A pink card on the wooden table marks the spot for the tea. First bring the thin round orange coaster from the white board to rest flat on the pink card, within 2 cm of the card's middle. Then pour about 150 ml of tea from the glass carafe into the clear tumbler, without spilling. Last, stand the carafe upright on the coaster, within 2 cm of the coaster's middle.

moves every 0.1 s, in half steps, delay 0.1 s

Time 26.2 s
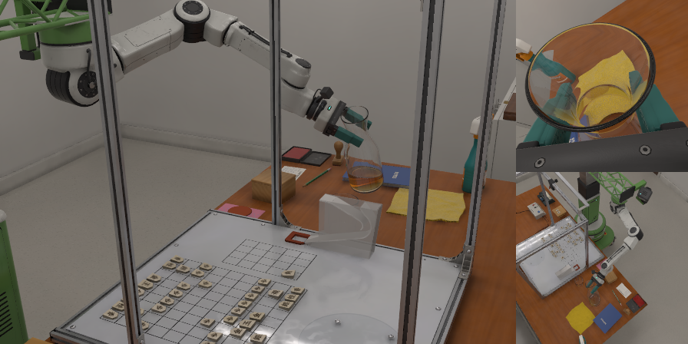C522 R568641651586542473455540420061e452569689

R511502467524530491500
R511504467524530491500
R509504468525530492500
R510504470525530492500
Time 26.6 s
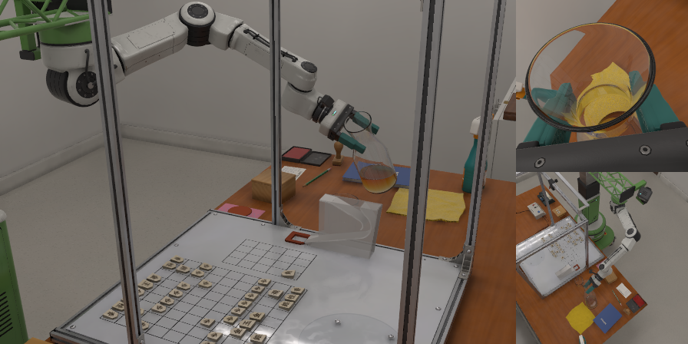C522 R571643644581543461442554440061e456571686

R510502470524530491500
R510504470524530491500
R509502468524530491500
R509504468524530491500
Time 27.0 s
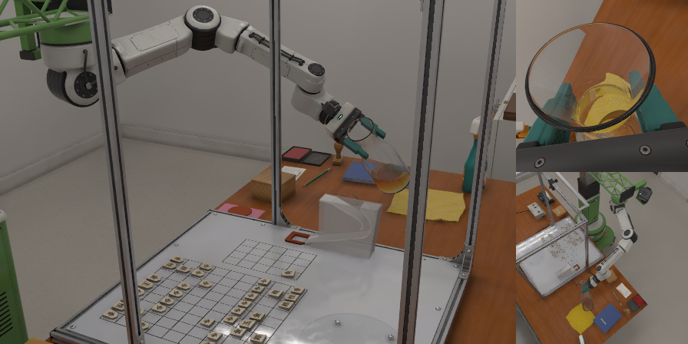C522 R573645636572547449433566467061e461574680

R510504470524528489500
R510504470524528489500
R510504470526530488500e522510468
R510506470526530488500e526510463
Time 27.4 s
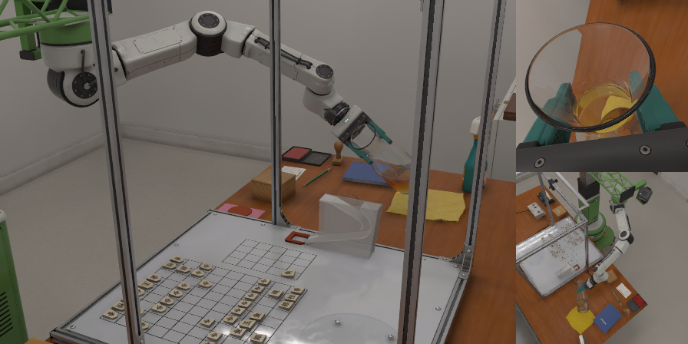C522 R575647629562552442432573493061e465577674

R512504469526528488500e523514466
R510504472526528488500e523516466
R510506470526530488500e522518462
R508508470523530487500e522520462
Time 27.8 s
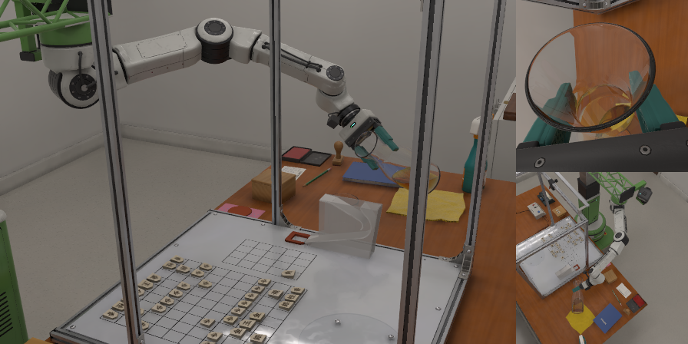C522 R577649623552559438438576520061e470581666

R503514470523530487500e522520462
R499520475523528487500e519518465
R494524479526528488500e516516470
R487526485524528489500e513514479
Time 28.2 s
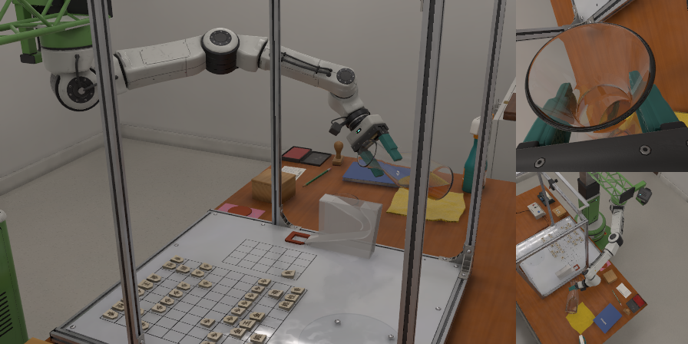C522 R577653617542566438450574545061e473586657

R484522488521526487500e509508489
R486522494517522488500e506506494
R487518498516518491500e504506501
R489512499512516492500e502504508
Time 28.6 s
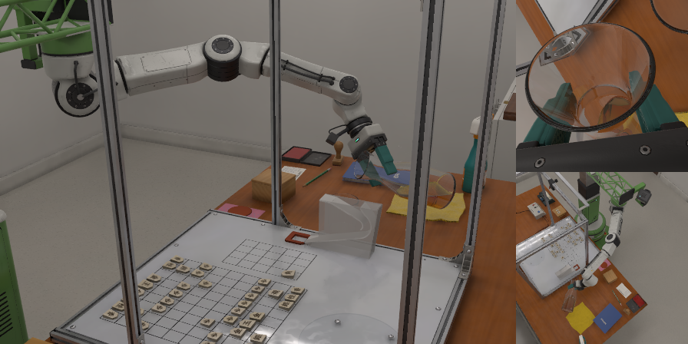C522 R574659615534572440462569561061e474588655

R489510499508512491500e502504512
R494504502506508492500e502500512
Re501498510
Re502494508
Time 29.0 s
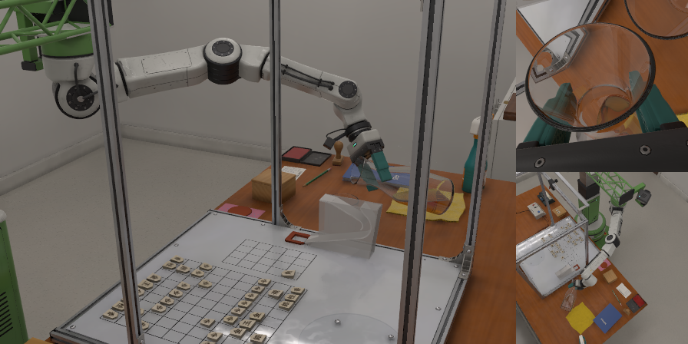C522 R572662614530576442469565569061e474590655

Re502496508
Re502496508
Re502494508
Re502494508
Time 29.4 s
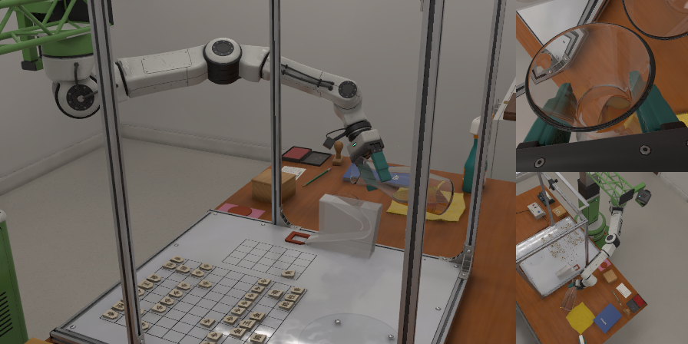C522 R572662614530576442469565569061e474590655

hold
hold
R502496499498502488500
R500496500498502480500
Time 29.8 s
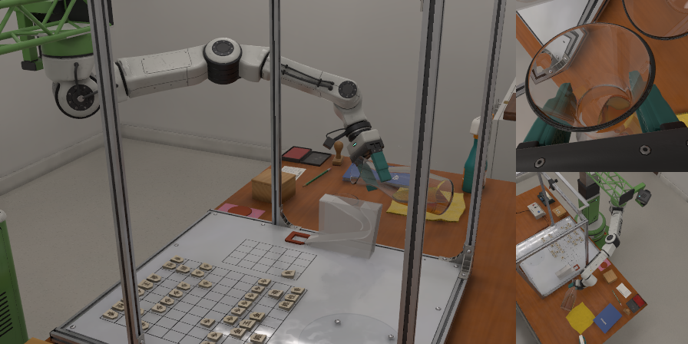C522 R572662614530576442470565569061e474590656

R501496502501502475500
R499494502503500474500
R498496501503500474500
R499494502502500472500
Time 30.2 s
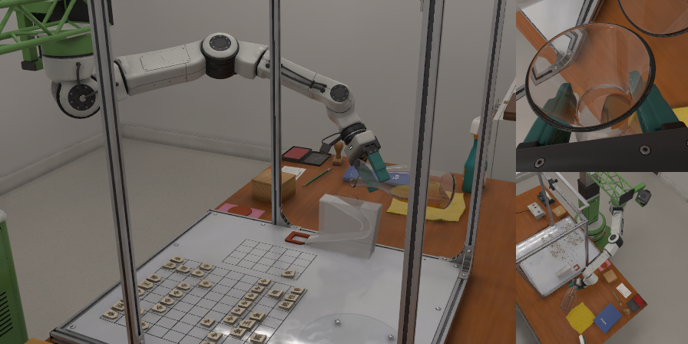C522 R572662614541570442481569570061e471586663

R498496501502502472500
R498496501500500473500
R498494499499500477500e480520550
R498492501501500481500e480526550
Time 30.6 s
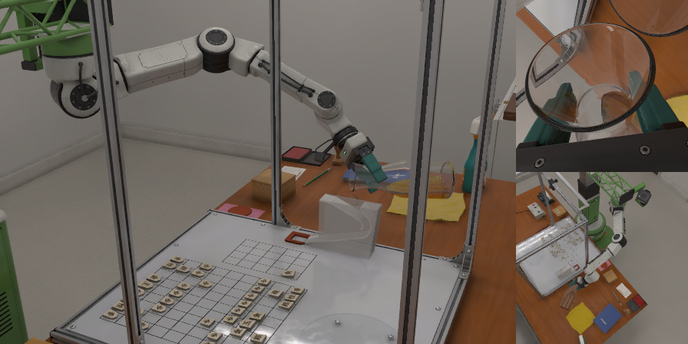C522 R571662615552563442493571570061e468587670

R498488501501500483500
R499486498501500483500
Re495502512
R499494502
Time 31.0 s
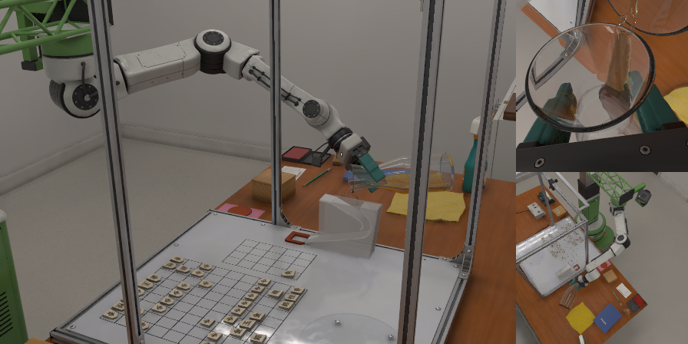C522 R571661614557559442498571571061e466587674

R501494502500500494500
R500494500500500492500
hold
R500496500500500494500
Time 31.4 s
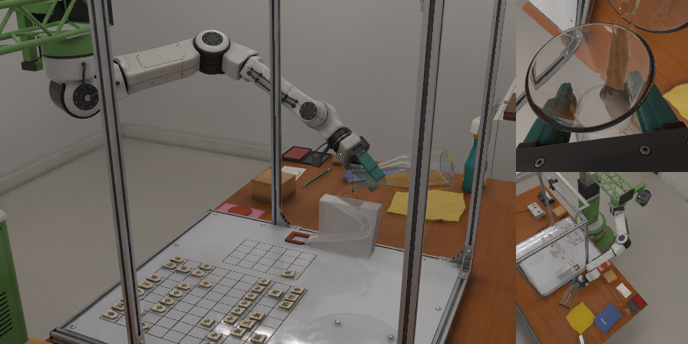C522 R571661614558558442500571571061e465588675

R500494500
R500494500500500494500
R500492500500500492500
hold
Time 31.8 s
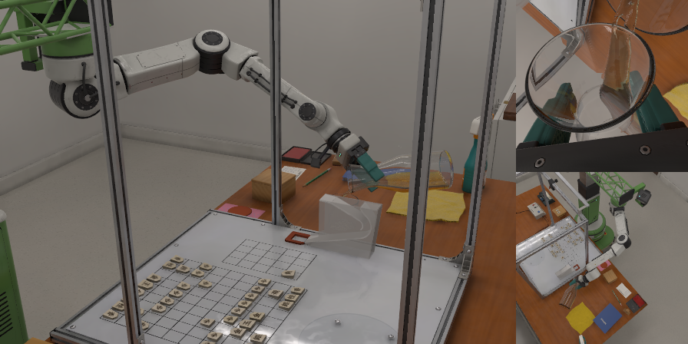C522 R571661614558558442500571571061e465588675

hold
hold
R500494500500500494500
hold
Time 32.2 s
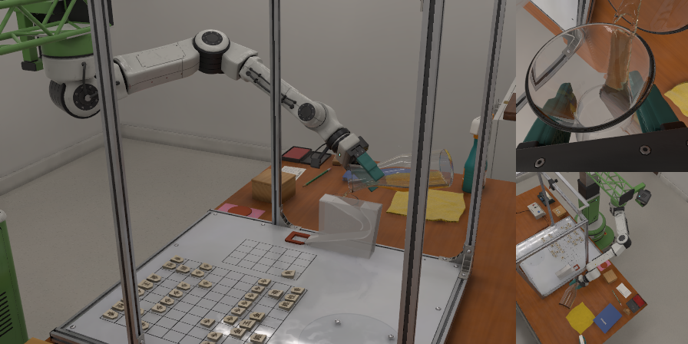C522 R571661614559557442501571571061e465588675

R501494502502500493500
R501494502
R500494500500500492500
hold
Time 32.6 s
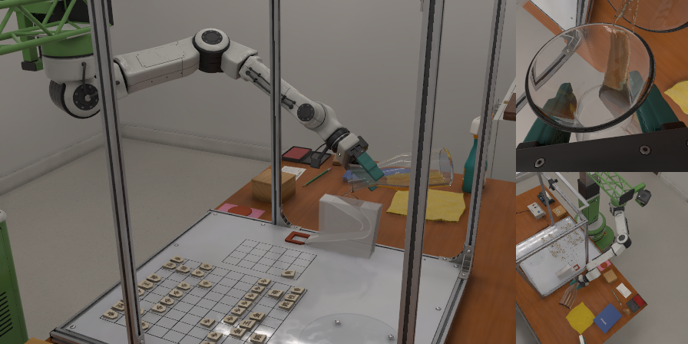C522 R571660615559557443501570571061e465587675

hold
R500494500
hold
hold
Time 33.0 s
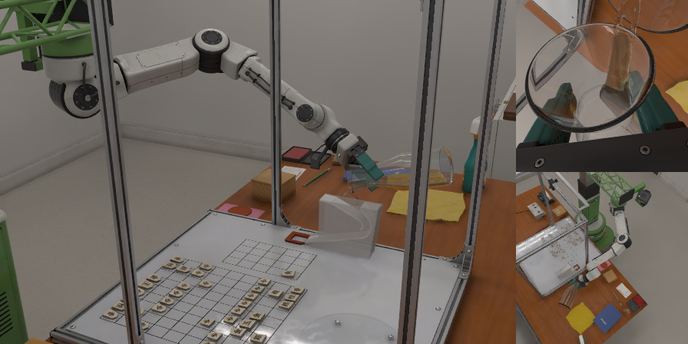C522 R571660614560556442502571571061e465587675

hold
hold
hold
R500494500
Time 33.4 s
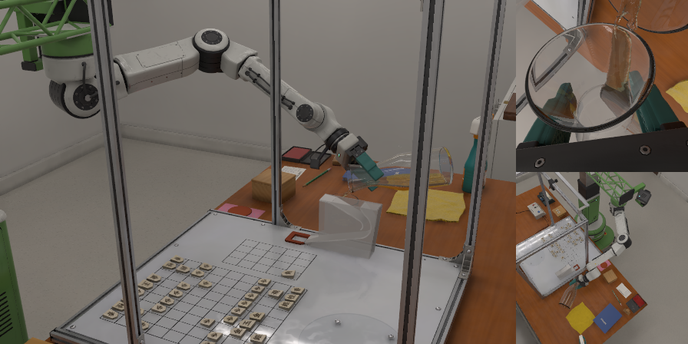C522 R571660614560556442502571571061e465587675

R501492502
hold
hold
hold
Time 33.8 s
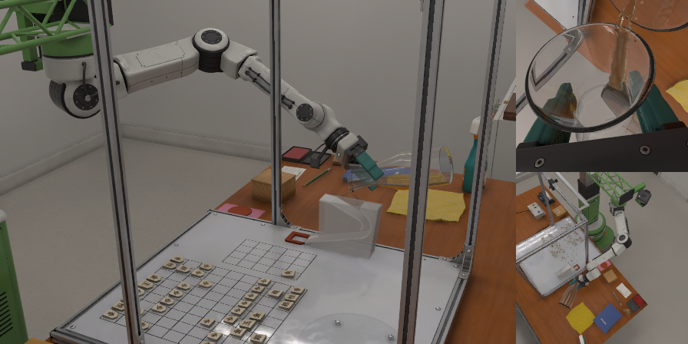C522 R571660615560556442502571571061e465587676

hold
hold
hold
hold
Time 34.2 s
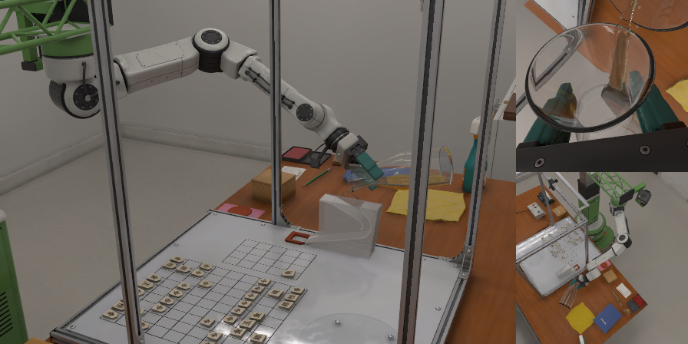C522 R571660615560555442502571571061e465587676

hold
hold
hold
R500494500500500494500
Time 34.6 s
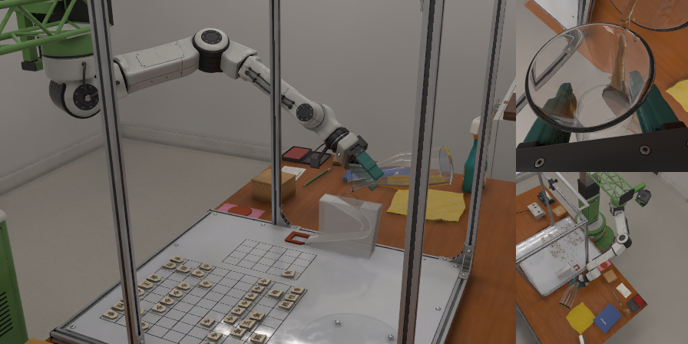C522 R571660615560555442502571571061e465587676

R500494500502500491500
R500494500
R500494500500502494500
R498494501500502494500
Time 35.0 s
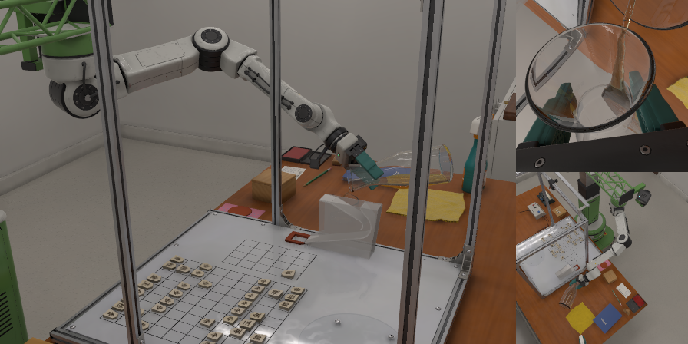C522 R571659615561555443504570571061e465586675

R499496502500500492500
R500492500500498492500
hold
R502496499500500500500
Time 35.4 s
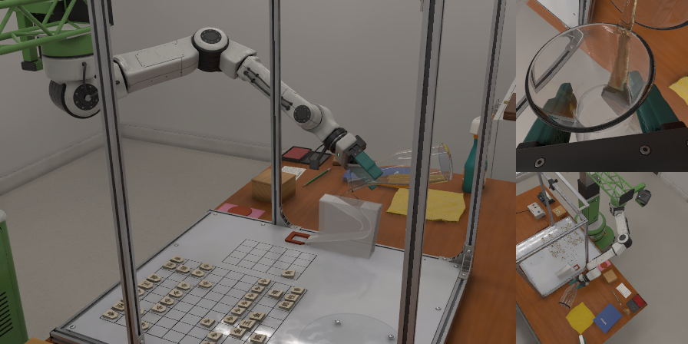C522 R570659615562553443505570571061e464586676

R502502499500502506500
R504506501500500513500
R507510502499498517500
R506506500498500521500
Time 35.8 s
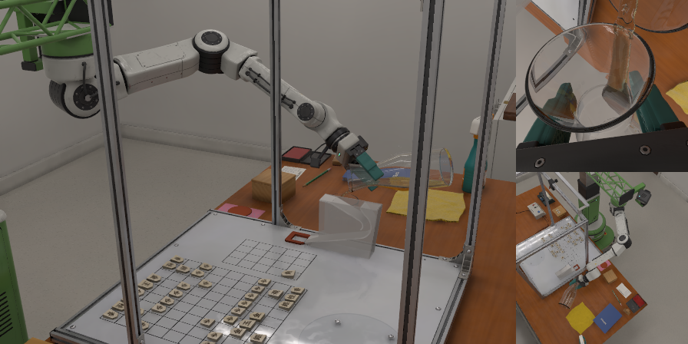C522 R571661615557559442499571571061e466589674

R506502500498500521500
R507494502500500521500
R504494501500500521500
R504494501498500521500
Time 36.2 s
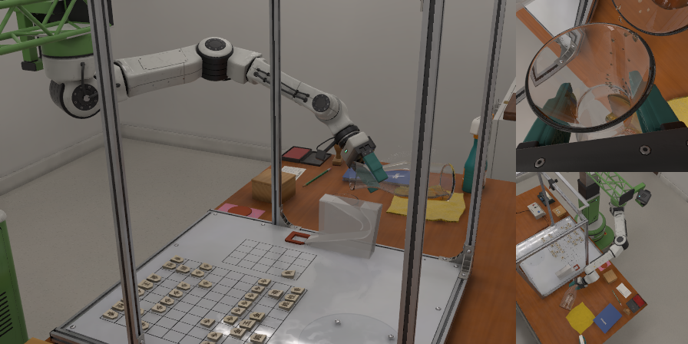C522 R572662615543569442484570570061e469593669

R502496499498498520500
R502496499499500517500
R502492501500500513500
R502494501
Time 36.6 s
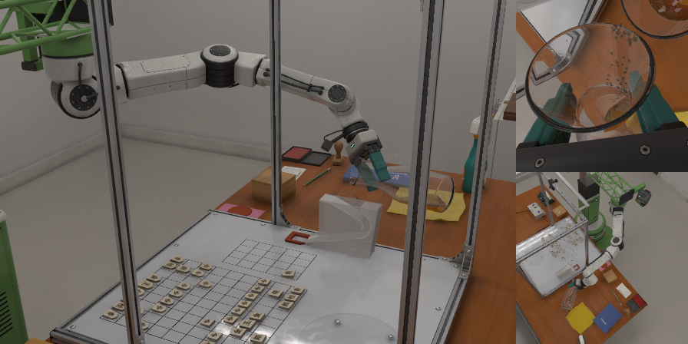C522 R572662615530575441472567569061e472596661

hold
hold
hold
hold
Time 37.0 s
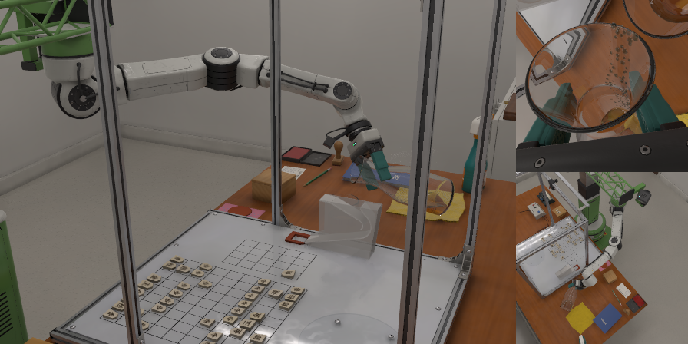C522 R572662615529575441470566569061e473596661

hold
R502496499
hold
hold
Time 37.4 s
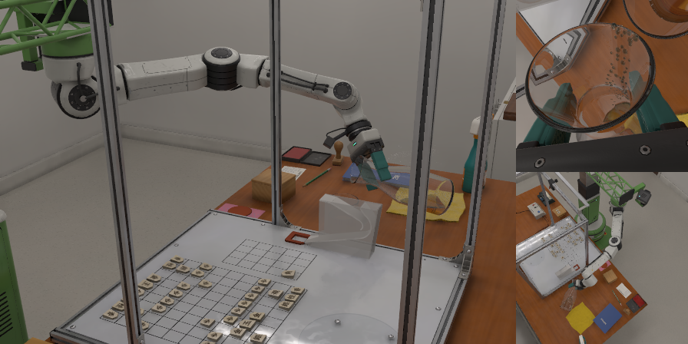C522 R572662614529575441470566569061e473596661

R502496501
hold
hold
hold
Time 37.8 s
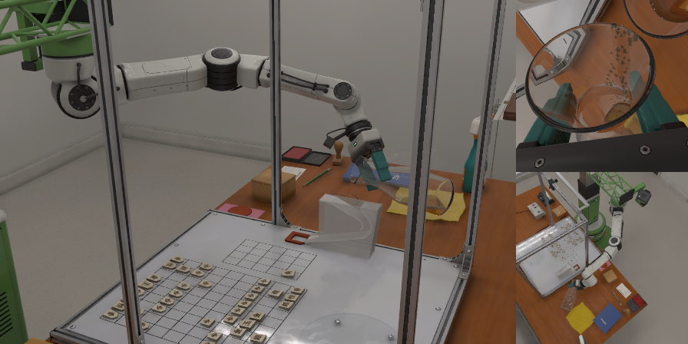C522 R572662614529575441470566569061e473597661

hold
hold
hold
hold
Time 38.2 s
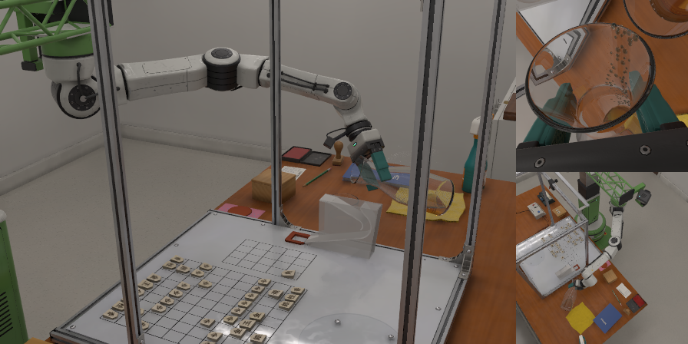C522 R572662614529575441470566569061e473597661

hold
hold
hold
R490482507
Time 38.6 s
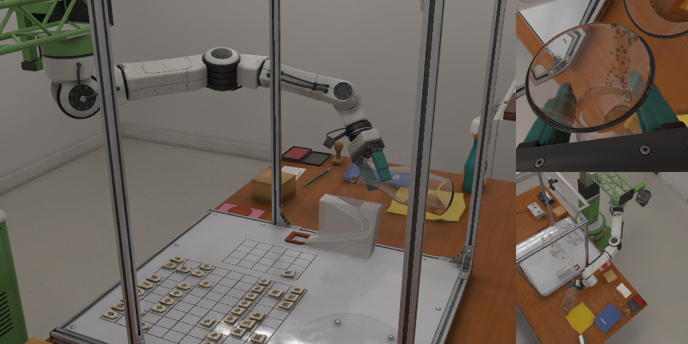C522 R572662615529575441470566569061e473597661

R475468514499500498500
R459452525497498503500
R448446528495494510500
R438436538493492517500
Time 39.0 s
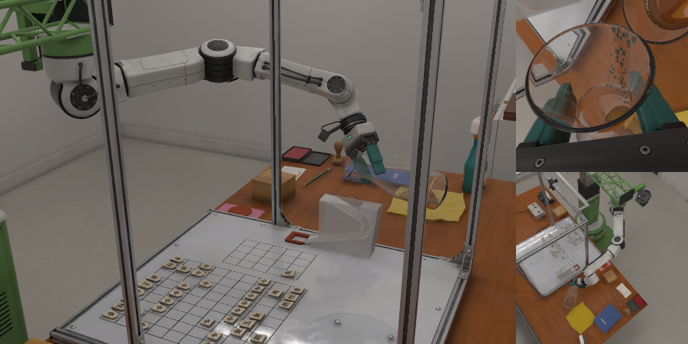C522 R567657617528575440468566568061e469591668

R429432542492490523500
R429430549491490526500
R428434551489488526500e459446537
R426438554489488526500e457450536
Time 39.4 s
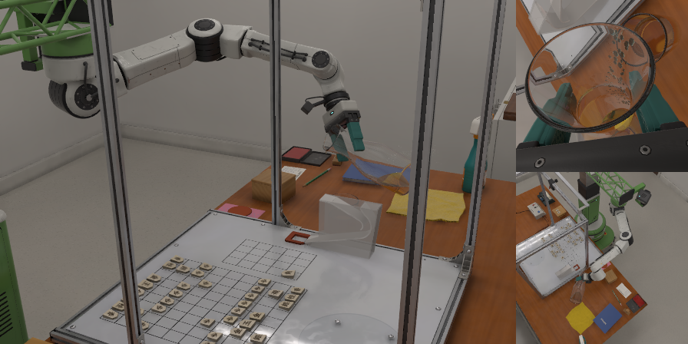C522 R551642627517576437449561561061e458577680

R421442551489488526500e454456541
R415446543490488528500e450460549
R406456528488486529500e444476557
R402462513488486529500e438496565
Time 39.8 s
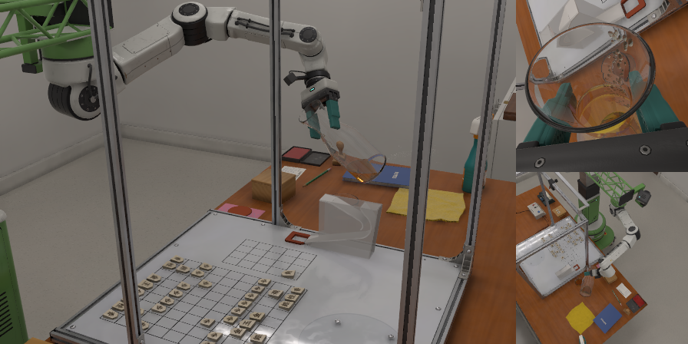C522 R534632636506574433431552550061e447569690

R397468504488488529500e436510565
R395472498488488529500e436514563
R394480501490488528500e433510556
R392490503488488529500e432502546
